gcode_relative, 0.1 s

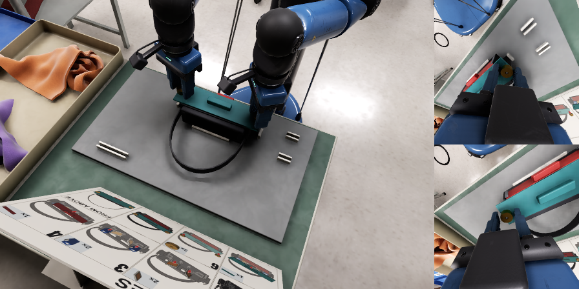R 466 -35 85, 0 0 -100, 16 99 0, 34. L 431 156 85, 1 0 -100, 70 71 1, 34. Base. Camera 825 291 632, -44 -27 -86, -56 83 3

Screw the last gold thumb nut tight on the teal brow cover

T2 G91 G1 X0.2 Y0.0 Z0.8 A0.0 B0.1 C0.2 S34.3
